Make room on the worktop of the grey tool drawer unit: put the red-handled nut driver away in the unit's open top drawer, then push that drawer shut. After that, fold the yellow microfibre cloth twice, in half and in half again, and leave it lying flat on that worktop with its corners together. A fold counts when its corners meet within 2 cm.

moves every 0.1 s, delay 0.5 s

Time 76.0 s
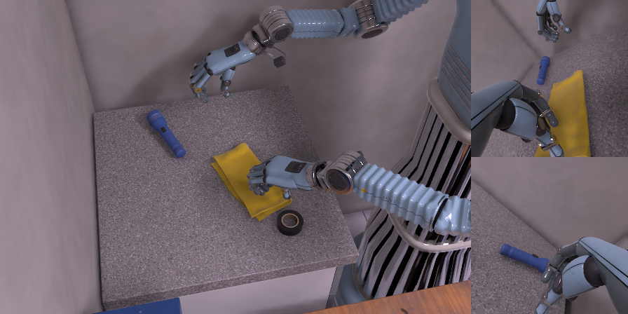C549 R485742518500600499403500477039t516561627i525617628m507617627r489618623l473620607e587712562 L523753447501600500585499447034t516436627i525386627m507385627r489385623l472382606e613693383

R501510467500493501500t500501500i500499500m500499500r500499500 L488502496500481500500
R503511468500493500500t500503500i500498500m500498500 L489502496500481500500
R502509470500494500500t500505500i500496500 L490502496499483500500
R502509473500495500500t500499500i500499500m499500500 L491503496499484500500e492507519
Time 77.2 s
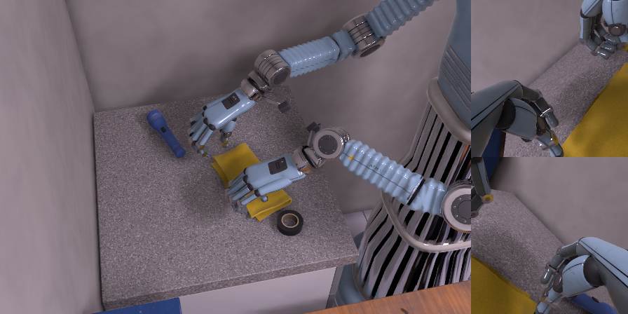C549 R486754483500600500411500455033t516565627i525614627m506615628r489616623l473619607e581714544 L509755442500600501599500516034t516436627i525386627m507385627r489385623l472382606e611712406

R500503500500499500500t500505501 L500502499500498500500t500498500i500501500m500501500
R500506499500498501500t500505501i500495500m500495500r500495500l500496500 L499505499500495500500t500496500i500504500m500504500
R501509499499498502500t500502500i500497500m500496500r500496500l500495500 L498509498500492501500m500501500r500502500l500502500
R502513500499497501500t500502500i500499500m501500500 L497511498500491502500t500496500i500504500m500502500
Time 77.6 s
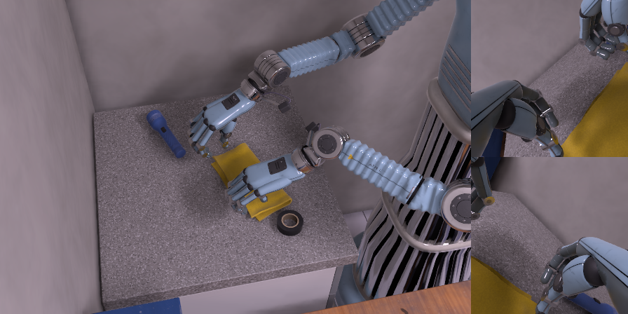C549 R486754483500600499411500455033t516565627i525614627m506615627r489616623l473619607e581714544 L509755442500600500599500516034t516436627i525386627m507385627r489385623l472382606e611712407

R501513500t499500500i500499500m500498500 L498513498499492501500t500497501i500501500
R500512500500499501500t500501500i500499500m500499500 L499512499499495501500t500496501i500501500
R500508499t500502500i500497500 L500509500500497501500t500501501m500502500
R501505500t500499501i500499500 L500506500
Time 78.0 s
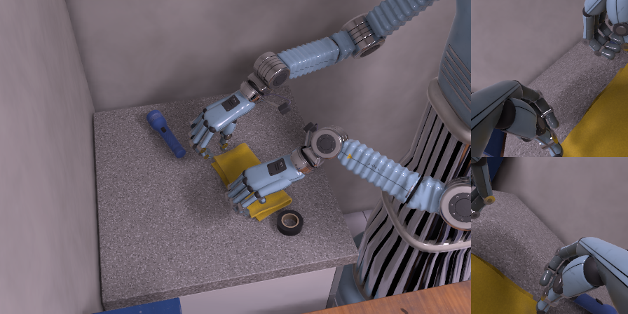C549 R486756482499600499412499453023t516570628i525609627m506610627r489610623l472614606e581714544 L509756441500600500598500521028t516433627i525389627m507388627r489390623l472387606e611713408

Rt500498500
R501501500t499495500
L501500500
Rt500498498
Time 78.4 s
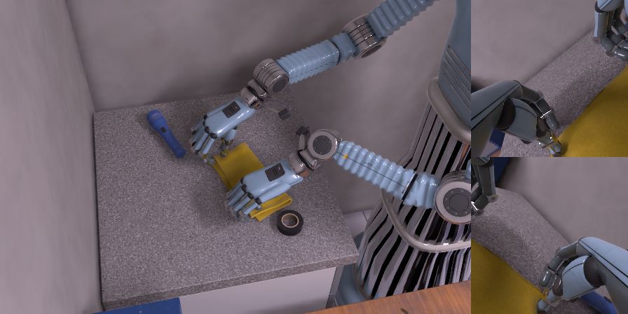C549 R486762482498600499413497451020t516571628i525608627m507608627r489608623l472611606e582714544 L508762441498600499595502531021t516428628i525391627m507389627r489390623l472388606e611716414

R500500500
Rt501501498 Lt499501500
R500500500t501503498i500498500m500498500r500498500l500498500 L500501500500500498500t500498499i500502500m500503500r500503500l500503500
R501500500500499499500t501504499 L501502500501500495500t500498500i500501500m500501500r500506500l500506500
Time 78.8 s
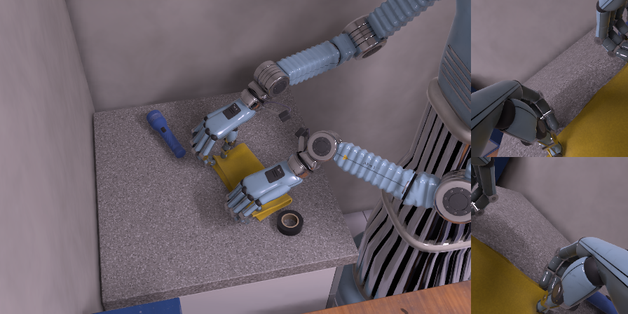C549 R487762482497600499413497451021t516570628i525607627m507608627r489608623l472611606e582714544 L508763441498600500595502531022t516430628i525391628m507391627r489390623l472388606e611716415

R502500501t500502500i500499500m500500501r500494500l500494500 L501502500502500494500t500499501i500504500m500504500r500505500l500505500
R502500501500500500500t500503501i500499500m500499500 L502501501502500495500t500499501i500501500m500501500r500505500l500505500
R503500502499500502500t500504500i499497500r500495500l500496500 L503500501501500498500t500499500i500502500
R503499502498500504500t500505499i499496499m500498499l500498500 L503500501499500502500t500496498i500504500m500504500
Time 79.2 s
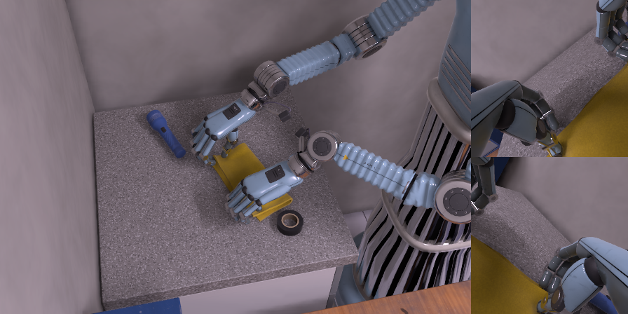C549 R487762482497600499413497451021t516570626i525607627m507607627r489608623l472611606e582714544 L508763441498600500595502531023t516430628i525391628m507391627r489390623l472388606e611716414

R503499502497500505500t500505499m500498499r500498500l500498500 L504500501498500506500t500491498i500502500m500501500r500503500l500502500
R504500502496500507500i500498499 L505500502497500510500t500490497i500502499m500501500
R503499502496500507500r500499500 L505500501496500511500t500490497i500501499m500500499
R503500502496500506500t500502500i500498500m500498500r500498500l500498500 L503499501497501509500i500502499m500502499l500502500
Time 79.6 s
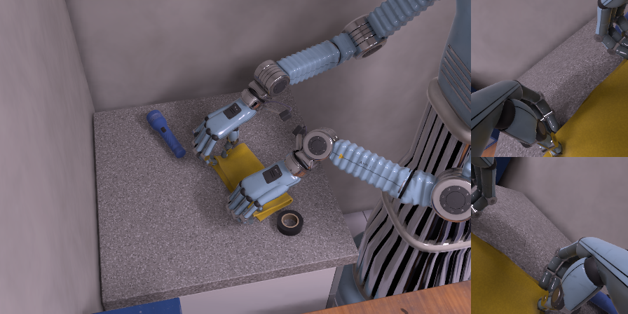C549 R487762482498600499413497450016t517573625i525605627m507606627r489603623l472605607e582714544 L509763441506600502595494531017t516427628i525394628m507394627r489397623l472394606e609715414

L501500501499501505500
L501500501499500502500
R500498500501500499500t500501500i500499500m500499500r500499500l500499500 L501498501500500500500
R502495501502500497500t500501500 L502495501501500498500
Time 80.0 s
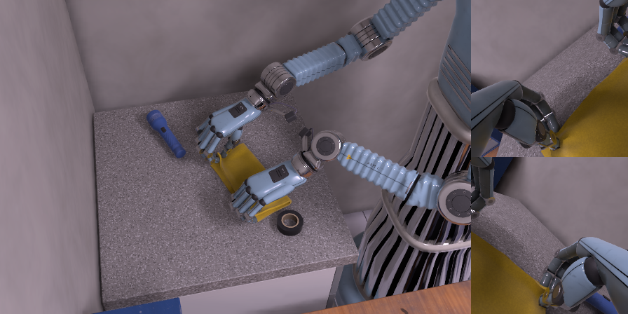C549 R489762483489599494414487450008t517579625i524602626m507604626r489600623l472603607e587717547 L510763441496600499595505531006t516419626i525397627m507396627r489400623l472396606e613717414

R503489501503500495500i500499500 L503489501501500496500
R505484502504500492500t500501500m500499500r500499500l500499500 L506483503502500494500e492494494
R508481504505500491500 L510480505502500493500
R511480505504500493500 L514479508502500494500
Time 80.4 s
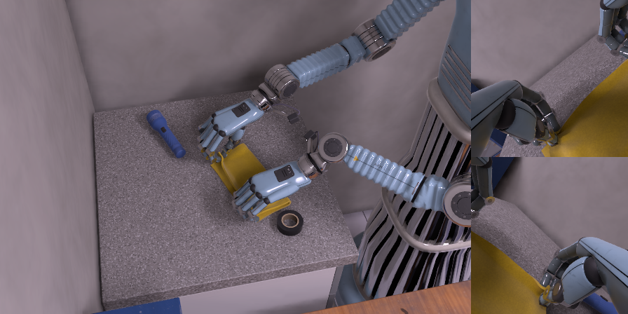C549 R489762483485599491415483451005t517580625i524600626m507602626r489599623l472601607e590719548 L510763442489599496595511531000t516415624i525398627m507397626r489400623l472398606e617719415

R513480505503500496500i500499500 L517479510
R514482505 L519482510
R512486505 L517486508500500499500
R508490504 L513490506
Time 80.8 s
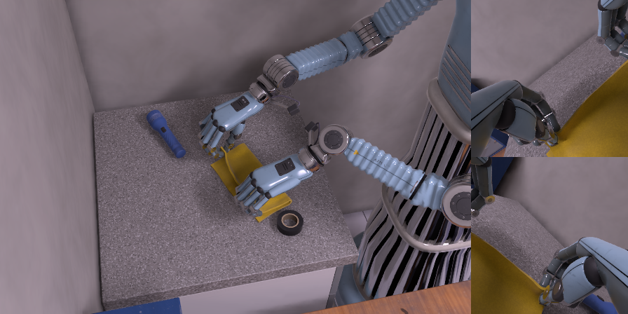C549 R491757484494600496413493450003t517581625i524599626m506601626r489598623l472600607e588717549 L513758443496600499595504531000t516415624i525398627m507398626r489400623l472398606e615718413

R505495502500500499500 L507494504
L503498502
hold
R500499500
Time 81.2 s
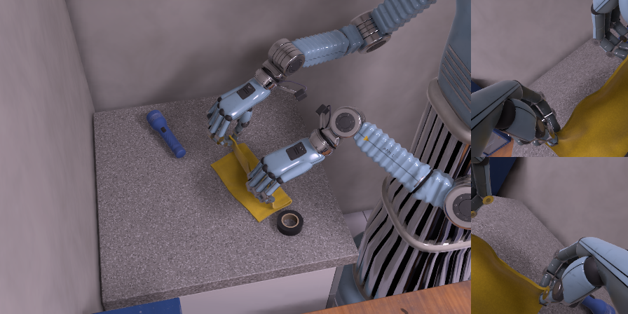C549 R497749487499600500413499450002t517581625i524599626m506601626r489597623l472600607e587716552 L520749447500600500595500531000t516415624i525398627m507398626r489400623l472398606e616718412

hold
R500499499 L500498499
R499497498 L499496498
R497495496 L498495496
R495494493 L497494494
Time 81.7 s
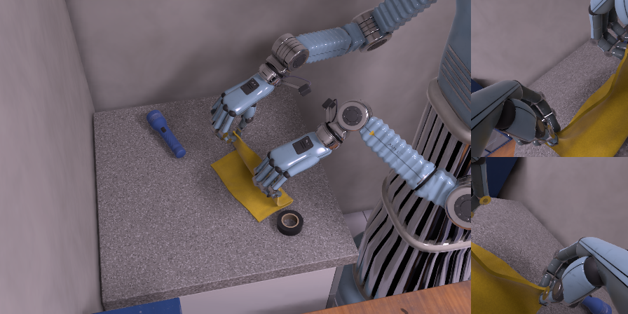C549 R498747487500600500413500450002t517581625i524599626m506601626r489597623l472600607e588716554 L523747448500600500595500531000t516415624i525398627m507398626r489400623l472398606e617718413

R492498490501500499500 L494498492500500499500
R488504488502500498500 L490505490501500497500
R485512488502500497500 L487513489501500496500
R485518488502500496500 L486519490501500496500e492495497
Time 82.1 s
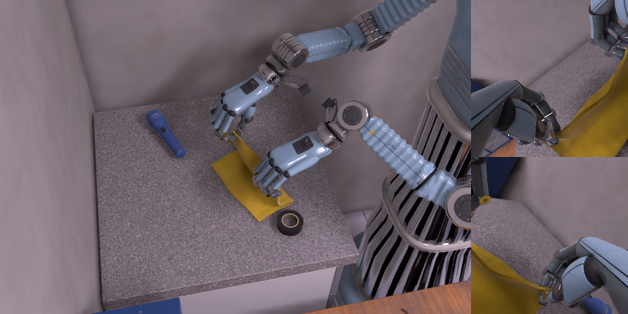C549 R498746487500600500413500450002t517581625i524599626m506601626r489597623l472600607e588716553 L523747448500600500595499531000t516415624i525398627m507398626r489400623l472398606e617718412

R487521490502500497500 L488522492501500497500
R489522492501500498500 L491523493501500498500
R492521495 L494520495501500499500
R495519497500500500500 L496517497
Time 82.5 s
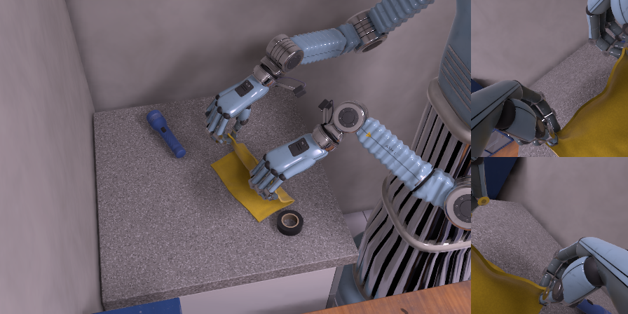C549 R494746483502600501413502450002t517581625i524599626m506601626r489597623l472600607e583714549 L520746444503600501595497531000t516415624i525398627m507398626r489400623l472398606e615717411

R497514499 L498514499
R499509500 L500509499
R500505500 L500505500
hold
